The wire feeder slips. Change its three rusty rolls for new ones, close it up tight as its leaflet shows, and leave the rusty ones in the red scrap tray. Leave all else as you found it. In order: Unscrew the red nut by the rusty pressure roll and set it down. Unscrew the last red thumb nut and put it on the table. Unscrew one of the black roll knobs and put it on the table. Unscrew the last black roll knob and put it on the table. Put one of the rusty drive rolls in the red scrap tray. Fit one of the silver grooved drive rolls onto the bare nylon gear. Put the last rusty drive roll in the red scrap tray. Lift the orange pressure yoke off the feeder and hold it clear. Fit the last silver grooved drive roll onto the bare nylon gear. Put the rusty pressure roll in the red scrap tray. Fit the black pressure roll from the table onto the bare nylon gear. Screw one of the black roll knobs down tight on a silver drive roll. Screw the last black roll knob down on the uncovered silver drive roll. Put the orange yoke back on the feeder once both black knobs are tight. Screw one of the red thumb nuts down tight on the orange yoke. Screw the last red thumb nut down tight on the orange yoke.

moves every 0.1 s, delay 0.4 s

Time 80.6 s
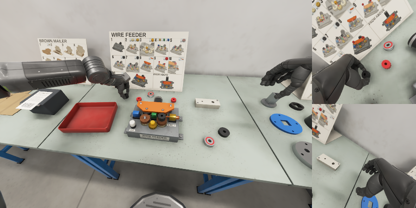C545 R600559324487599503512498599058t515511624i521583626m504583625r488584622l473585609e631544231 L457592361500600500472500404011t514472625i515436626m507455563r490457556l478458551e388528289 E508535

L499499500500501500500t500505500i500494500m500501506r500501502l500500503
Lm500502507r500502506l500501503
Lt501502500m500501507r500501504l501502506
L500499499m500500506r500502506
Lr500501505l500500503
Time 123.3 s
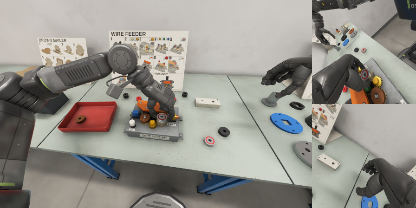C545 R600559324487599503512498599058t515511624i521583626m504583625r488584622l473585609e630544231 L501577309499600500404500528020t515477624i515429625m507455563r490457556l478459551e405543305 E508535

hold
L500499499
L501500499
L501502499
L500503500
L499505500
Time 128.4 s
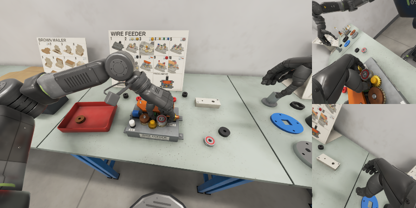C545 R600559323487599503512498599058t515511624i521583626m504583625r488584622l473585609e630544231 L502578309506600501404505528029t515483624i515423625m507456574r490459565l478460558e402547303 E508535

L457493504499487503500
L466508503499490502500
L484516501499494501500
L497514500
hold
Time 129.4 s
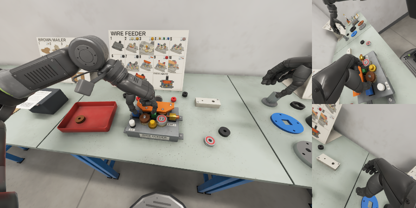C545 R600559323486599503512498599058t515511624i521583626m504583625r488584622l473585609e630544231 L486571311500600500400500504029t515483624i515423625m507456574r490460566l479461560e390542295 E508535

L499510499
L499513499e499503499
L499512499t500497500i500503500e497502498
L499511499t500495500i500505500
L499510499t500495500i500505500
Lt500495500i500505500
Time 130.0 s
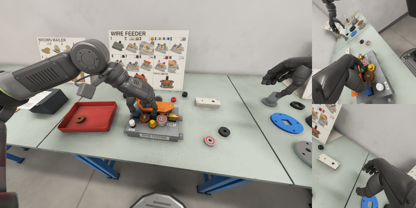C545 R600559323487599503512498599058t515511624i521583626m504583625r488584622l473585609e630544231 L486573311500600500400500504029t515483624i515423625m507456574r490460566l479461560e389543295 E508535

L499501500t500501500i500505500
Lt500501500i500502500
Lt500495499i500505499r500500499l500500499
Lt501487498i501509498m500500497r500500497l500500497
Lt501484497i502514497l501500497
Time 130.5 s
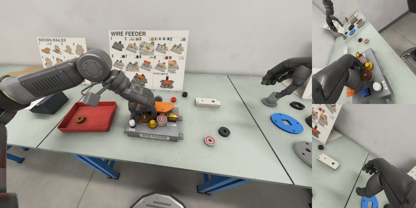C545 R600559323487599503512498599058t515511624i521583626m504583625r488584622l473585609e630544231 L486578311500600500400500504022t515479625i515428625m507456574r490460566l479461560e389544294 E508535

Lm500500497r500500497
Lt501485497i502515497m500500497r500500497l501499497
Lm500500497
R495496499 L499495499m500500497r500500497
R488492499 L499487499m500500497r500500497l500500498
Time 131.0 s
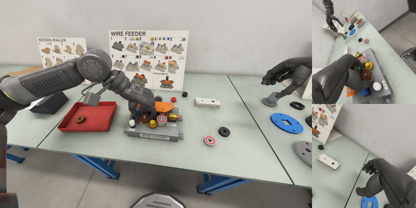C545 R600559323487599503512498599058t515511624i521583626m504583625r488584622l473585609e630544231 L486578311500600500400500504020t515478624i515430625m507456571r490460564l479461557e389545294 E508535

R473492499 L499478499
R457497498 L499472499m500500497r500499497l500500498
R446501498 L491473501500499500500
R442503498 L476479506500497500500
R441503498 L460488511500497500500m500499498r499499499l500499499
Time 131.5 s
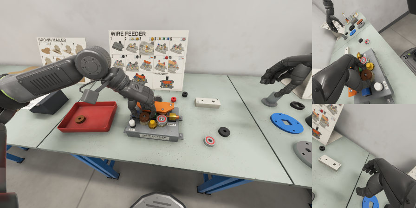C545 R597557323486599503512498599058t515511624i521583626m504583625r488584622l473585609e630544232 L486575311500600500400500504020t515478625i515430626m507456567r491460560l479460554e389544294 E508535

R441503498e485489531 L451495514500497500500e473506474
R442503498e482488533 L447501515500497500500e473506471
R442504498e478487535 L447504515500497500500r500499499l500499499
R443504498 L448508515500497501500
R443504498 L448512515500497501500
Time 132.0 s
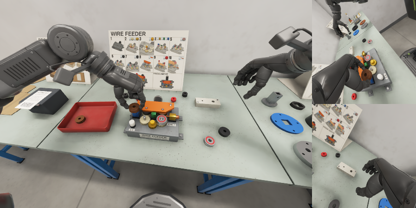C545 R570559323487599503512498599058t515511624i521583626m504583625r488584622l473585609e626541243 L475566315500600500400500501020t515478625i515430626m507456563r490459557l479460552e385542291 E508535

R443504498 L449515514500497500500
R443504498 L450516514500497500500
R444504498 L451515514500497501500
R444504497 L451515514500497501500
R444504498 L459515512
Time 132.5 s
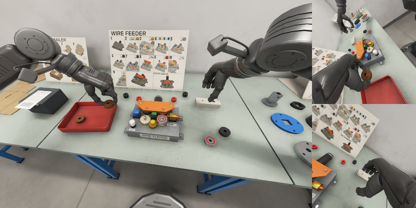C545 R541561324487599503512498599058t515511624i521583626m504583625r488584622l473585609e615535261 L449570323500600500400500495020t515478625i515430626m507455563r490458556l478458551e373546277 E508535

R444503498 L473516507
R445504498 L488512503501499501500
R446504497
R457508497 L501499499
R477515498
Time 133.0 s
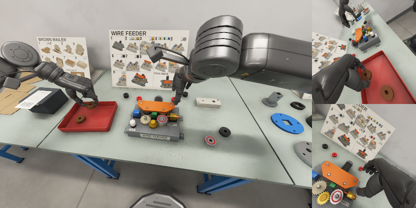C545 R512563324487599503512499599058t515511624i521583626m504583625r488584622l473585609e595530279 L426579331501600499400501491020t515478625i515430626m507455563r490458556l478458551e367550267 E508535

R494517499 Lt502485496r500499500
R501509499
hold
hold
hold
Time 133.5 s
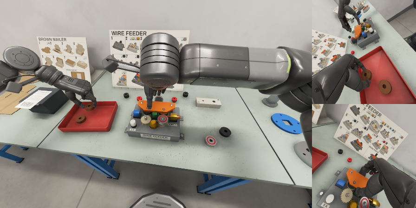C545 R492569324487599503512499599058t515511624i521583626m504583625r488584622l473585609e575529289 L424581331500600500401500490020t515478625i515430626m507455563r490458556l478458551e367551265 E508535

hold
hold
hold
hold
R502499499
R503499499 L503498499
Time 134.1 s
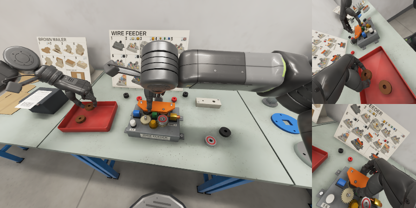C545 R492570324487599503512498599058t515511624i521583626m504583625r488584622l473585609e575530289 L424581331500600500401500490020t515478624i515430626m507455563r490457556l478458551e367551265 E508535

hold
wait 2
L501507498
L501515498e498498496
L501519498e498499495
L501518498e498502495
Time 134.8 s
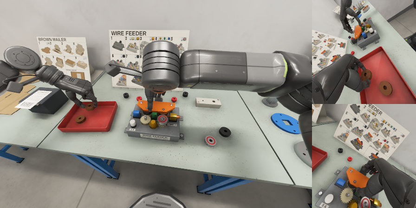C545 R493570324487599503512498599058t515511624i521583626m504583625r488584622l473585609e575530289 L425581331500600500401500490020t515478624i515430626m507455563r490457556l478458551e367551266 E508535

L501515498
L501510498t502489498i501511497
L501504499t500496499i500504499
L501501499t500501500i500499500
hold
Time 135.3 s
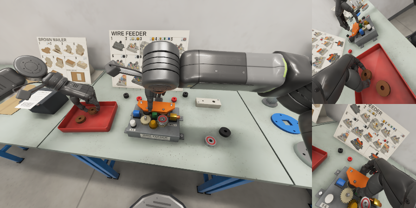C545 R493570324487599503512498599058t515511624i521583626m504583625r488584622l473585609e575530289 L425589331500600500401500490020t515478624i515430626m507455563r490457556l478458551e366551264 E508535

Lt500501500i501498500
R501499499 Lt500502500i500498500
Lt500505500i500494500m500500502r500501501l500501501
Lm500501506r500500503l501503503
Lt500502500i500497500r500501504l500502505
Lm500500506r500503505
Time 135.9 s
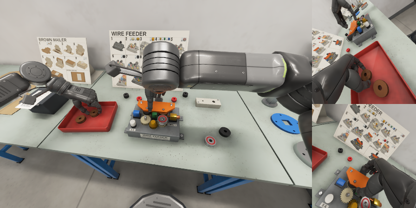C545 R493570324487599503512498599058t515511624i521583626m504583625r488584622l473585609e575530289 L425592331500600500401500490023t515480624i515428626m507455563r490457556l478458551e366552264 E508535

Lm500500506r500503504l500500502
Lr500502504l501500502
Lr500500502
Lr500500502
Lr500500502l500500502
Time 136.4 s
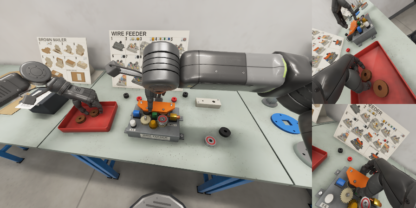C545 R493570324487599503512498599058t515511624i521583626m504583625r488584622l473585609e575530289 L425592331500600500401500490029t515484624i515423626m507456569r490459560l478461555e366552264 E508535

hold
R501500498 Lm500500501r500499501l500500502
R501502498
R502504498
R502505499
R501505499
R501504499
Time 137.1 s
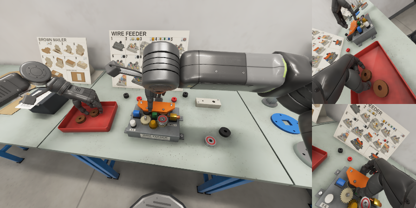C545 R493571324487599503512498599058t515511624i521583626m504583625r488584622l473585609e575530289 L425592331500600500401500490029t515484624i515423626m507456574r490460566l479461559e366552264 E508535

R500504498
R501504499
R501504499
R501504499
R501503499
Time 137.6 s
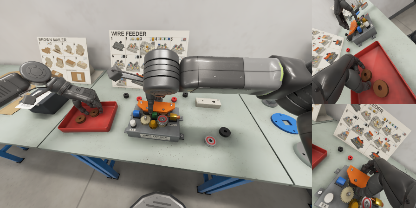C545 R493573324487599503512498599058t515511624i521583626m504583625r488584622l473585609e576532289 L425592331500600500401500490029t515484624i515423626m507456574r490460566l479461559e366552264 E508535

R501502499
hold
hold
R501499499
hold
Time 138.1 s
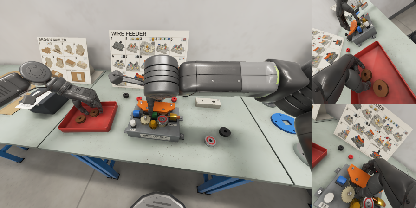C545 R493576324487599503512498599058t515511624i521583626m504583625r488584622l473585609e576533289 L425592331500600500401500490029t515484624i515423626m507456574r490460566l479461559e366552264 E508535

hold
Rt500504500i500495500m500495500r500495500l500496500
hold
Rt500504500i500495500m500495500r500495500l500496500
Rt499504500i500500499m500495500r500495500l500496500
Rt499504500i500501500m500500499r500495500l500496500
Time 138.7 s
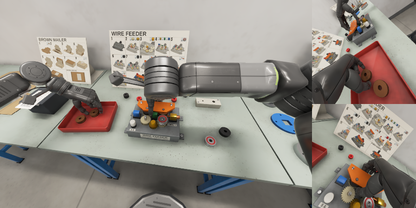C545 R493576324487599503512498599057t515511624i521583626m504583625r488584622l473585609e576533289 L425592331500600500401500490029t515484624i515423626m507456574r490460566l479461559e366552264 E508535

Rt500503500i500498500m500499500l500495500
Rt501511499i500493500m500497499r500499500
Rt501518497i500489499m500494499r500497499
Rt501520496i500489498
Rt501521496i500488498m500492499l500498500
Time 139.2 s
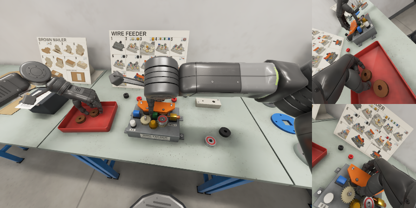C545 R493576324487599503512498599050t515514625i521580625m504579625r488577622l473578609e576533289 L425592331500600500401500490029t515484624i515423626m507456574r490460566l479461559e366552264 E508535

Rt501520496
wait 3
R501498498500500499500
R500497498500499498500
R500495499500498497500
R500494499
R501493498
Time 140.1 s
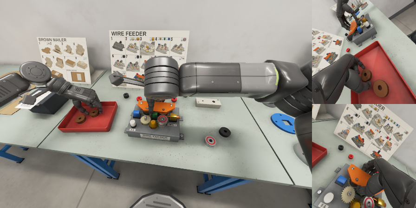C545 R493576324487599503512498599047t516516624i521578625m504578626r487578622l473574609e576533289 L425592331500600500401500490029t515484624i515423626m507456574r490460566l479461559e366552264 E508535

R501493498
R501492499
R501492499
R501492499
R501492499
